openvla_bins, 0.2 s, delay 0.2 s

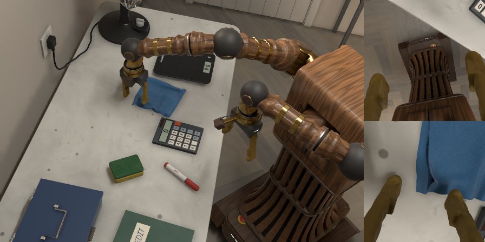R -161 -88 1597, -3 65 76, 90 34 -26, 59. L 165 63 1330, -9 63 77, -56 -67 48, 100. Camera 1965, 10 -63 -77

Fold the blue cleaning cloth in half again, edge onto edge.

128 128 128 128 128 128 152 128 128 128 128 128 128 255
